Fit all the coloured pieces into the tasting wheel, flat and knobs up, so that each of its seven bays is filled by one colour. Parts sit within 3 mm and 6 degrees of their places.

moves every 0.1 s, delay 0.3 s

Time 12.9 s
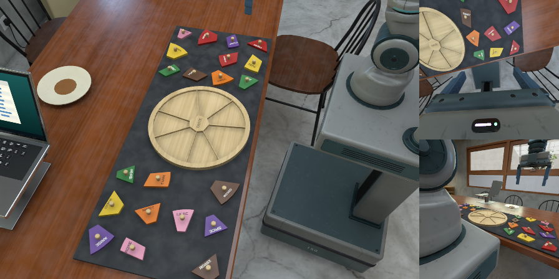C556 R533659486500600500540500592110e595560440

hold
R500503500
R500510500e500509500
R500518500e500518500
R500523500e499522500
R500524500e499521501
R500523500e499521501
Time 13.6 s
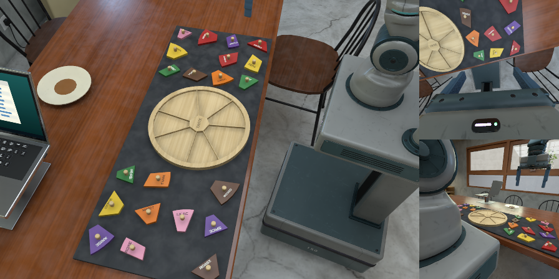C556 R533664485500600500540500592110e595564440

R500519500e501520500
R500513500e503519498
hold
hold
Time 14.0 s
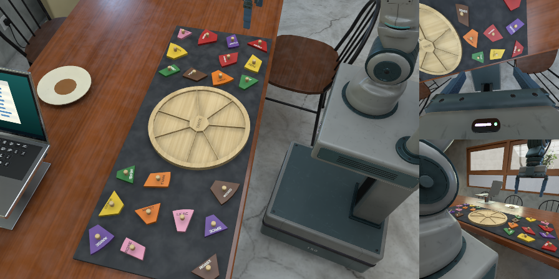C556 R533674485500600500540500592110e595573440

hold
hold
hold
B500500501
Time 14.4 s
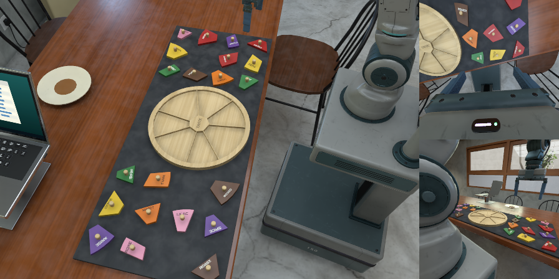C556 R533675486500600500540500592110e595575440

B499500507
B497500517
B495500529
R500500499 B493500539
B491500547
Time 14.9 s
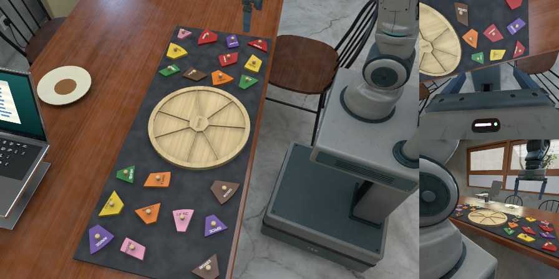C556 R533675484500600500539500592110e595575439

R500500499 B490500555
B489499562
B488499569
B487499574
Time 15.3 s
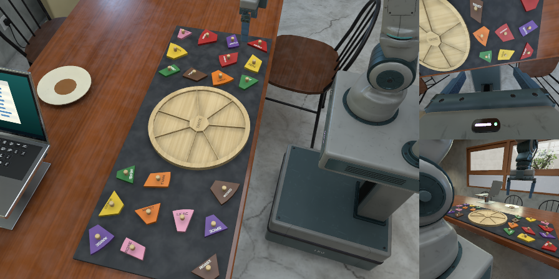C556 R528675468500600500525500597110e596575432

B486499577
R500500500 B486499580
B485499581
B485499580
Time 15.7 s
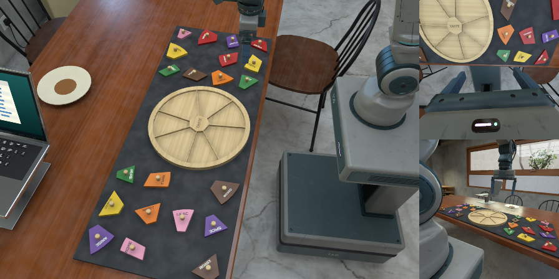C556 R525675446500600500506500600110e600575422

B486499578
R500500500 B487499575
B488499570
B488499564
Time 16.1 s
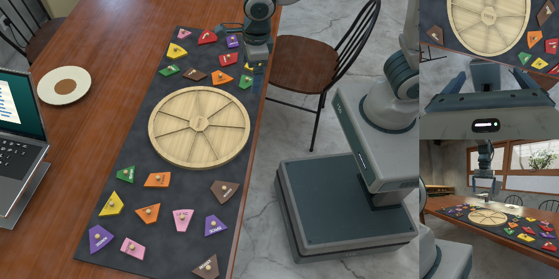C556 R529675417500600500482500598110e606575413

B489499557
B491499548
B493499539
R499500501 B495499529
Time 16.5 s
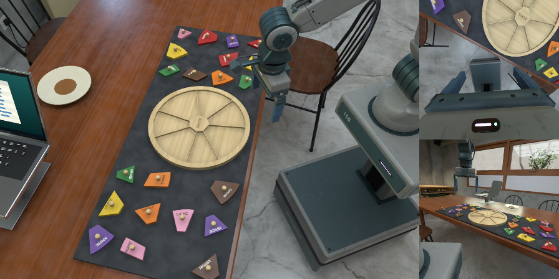C556 R536675394500600500462500593110e613575406

B497499520
B498500509
R499500501 B504500497
R500500501 B516499483
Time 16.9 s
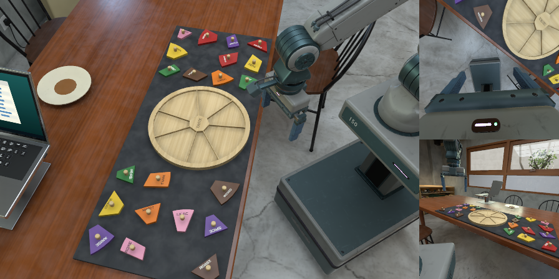C556 R543675382500600500452500588110e617575403

B530499469
R498502500 B542498459
B551497451
R499500501 B558497443
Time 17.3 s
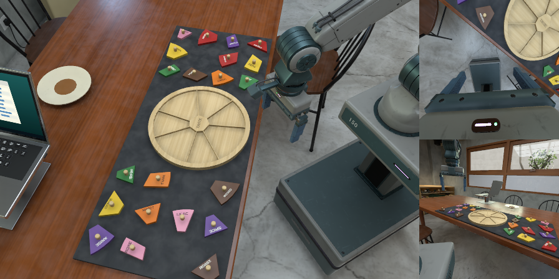C556 R538675384500600500455500589110e611575402

B561497441
B559497441
B554497445
B547498453
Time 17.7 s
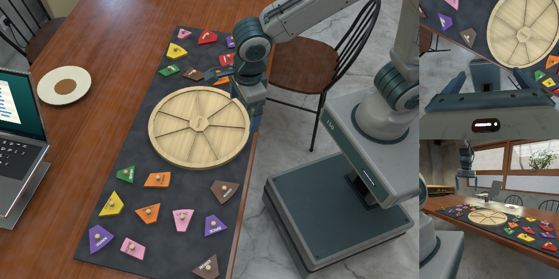C556 R509675395500600500471500596110e586575400

B536498465
B523499478
B509499492
R501499499
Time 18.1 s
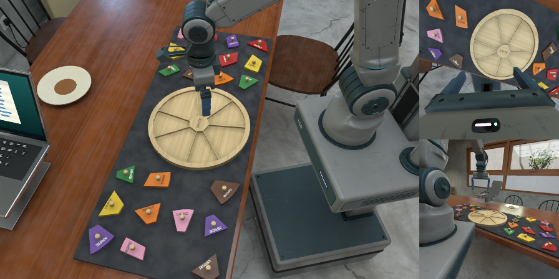C556 R489675408500600500485500599110e565575402

hold
hold
hold
hold
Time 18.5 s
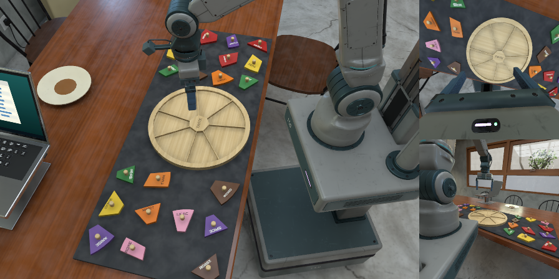C556 R486675409500600500487500599110e562575402

hold
hold
hold
hold
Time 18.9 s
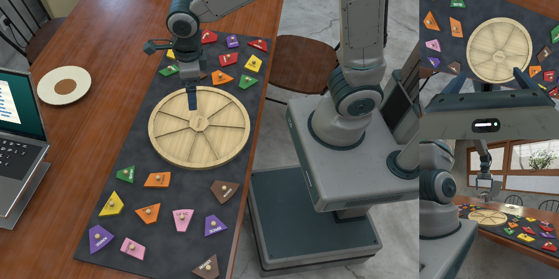C556 R486675410500600500487500599110e562575402

R494506496500505500479 B500500500
R486513490500511500460
R475522483500518500475
R467528478500524500476
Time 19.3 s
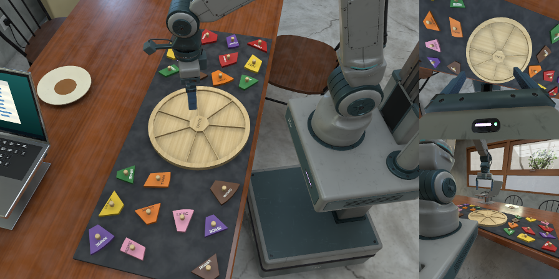C556 R486675410500600500488500599108e561576402

R461534475500528500500
R458538472500531500500
R457539470500533501500
R456539470500533501500
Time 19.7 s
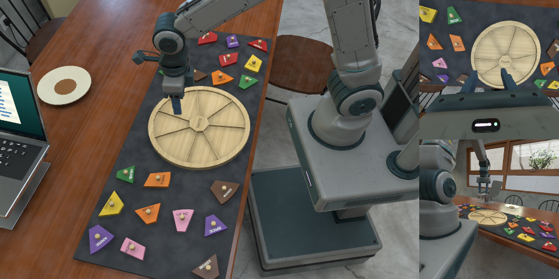C556 R471687401501600500524500597046e545583397

R456539470500533501500
R456539471500533501500
R461536474500529501500
R467532478499524501500
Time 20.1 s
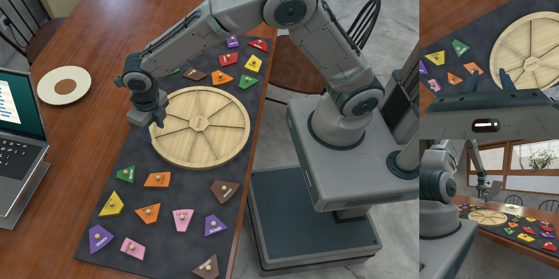C556 R455702389501600501563499578046e525599386

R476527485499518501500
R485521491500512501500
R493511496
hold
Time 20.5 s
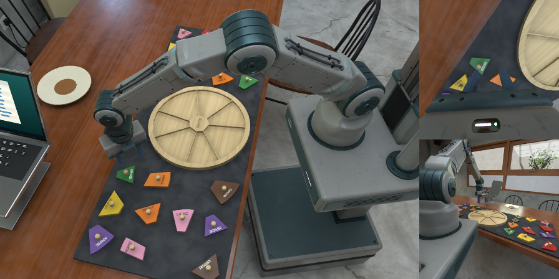C556 R438719378501600500590499544046e513616378

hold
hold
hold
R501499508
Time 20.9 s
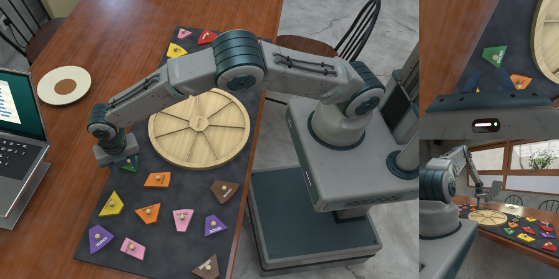C556 R436722377500600500592500539046e512619377

R501499519
R502499531
R503501536
R503502530
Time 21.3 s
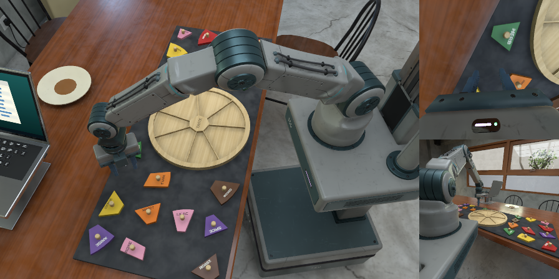C556 R436721379500600500592500540046e512618379

R503503520
R501502509
hold
hold
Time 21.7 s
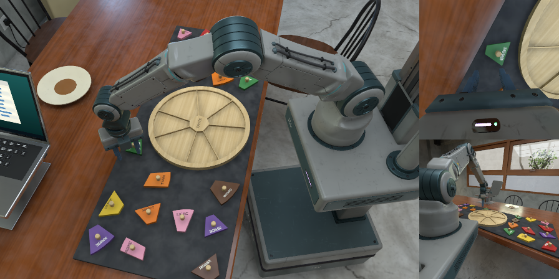C556 R438722393500600500592500540046e511616385

R502500509
R503500518
R503500520
R503500515
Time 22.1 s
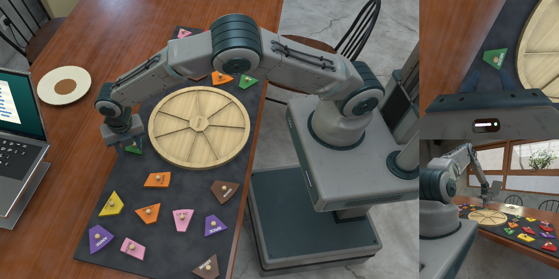C556 R438722395500600500592500540046e511616386

R501500509
R500500503
hold
hold
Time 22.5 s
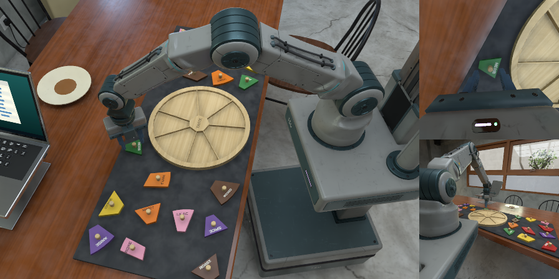C556 R439722401500600500592500540046e511615390

R500508500
R500515500
R500514500
R501507500500501500460
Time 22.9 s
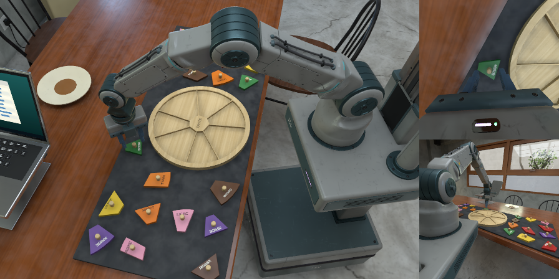C556 R439723401500600500592500540046e510616390

R501503500500501500460
R500501500500500500466
R500500500
R500498500
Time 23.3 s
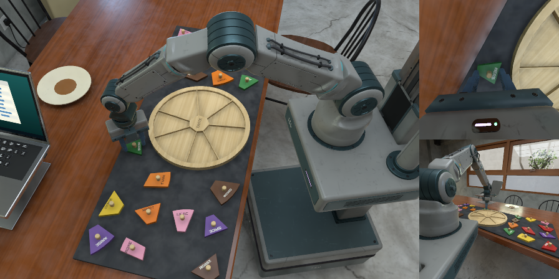C556 R439728401500600500592500539012e509618389

R500489500
R500480500500499500500
R502477501500494500500
R504480503500488500500
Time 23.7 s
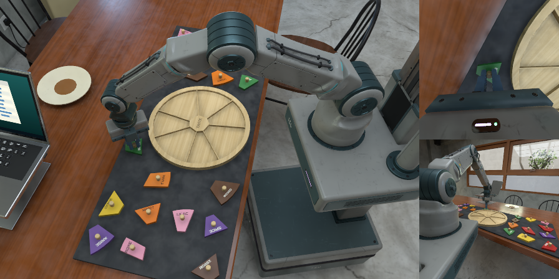C556 R439726401500600500592500539011e510617390

R508485506500479500500
R511489507500471500500
R514494509500466500500
R515497509500463500500
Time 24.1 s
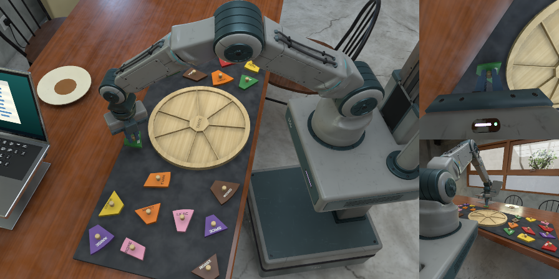C556 R441717403500600500580500560011e513611392

R515499509500461500500
R515499510500461499500
R515499510500461499500
R515499510500461500500
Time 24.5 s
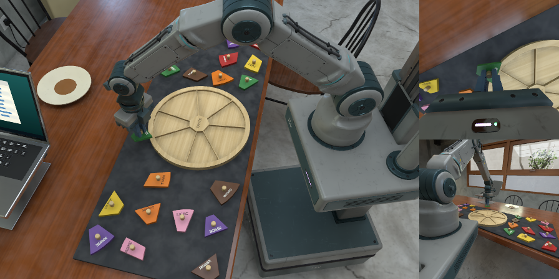C556 R447716407500600500542500591011e517605399

R515499509500461500500
R516499509500461500500
R515500510500461500500
R515500510500460500500
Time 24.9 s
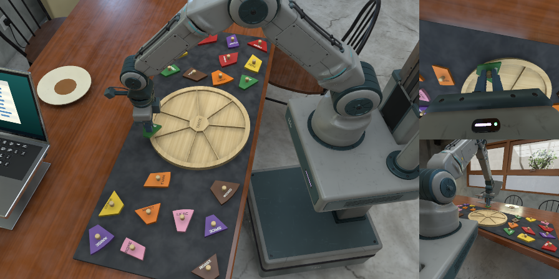C556 R455716411500600500476500597011e521601407

R515500509500460500500
R515500510500461500500
R515500510500461500500
R515500510499461500500
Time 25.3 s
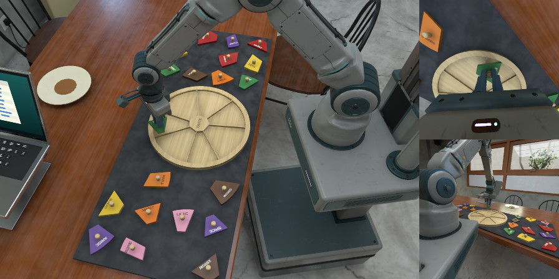C556 R461716416500600500425500566011e525598415

R515500509499461500500
R515501509500462500500
R513502508500465500500
R511503507500471500500
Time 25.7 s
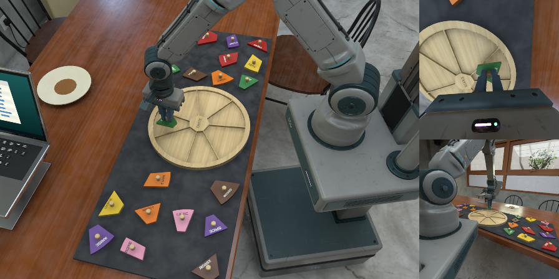C556 R467716420500600500402500520011e529596423

R508505505500479500500
R506506503500487500500
R502504502500494501500
R501501501500498501500
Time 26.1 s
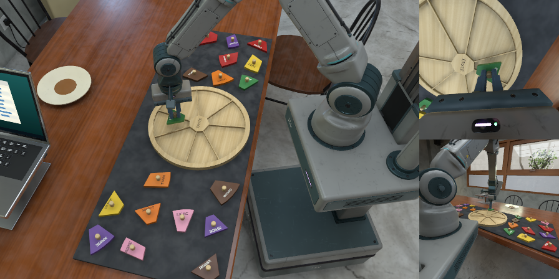C556 R472717423500600500403500476011e532596429

hold
R500500500
R500502500
R501508500
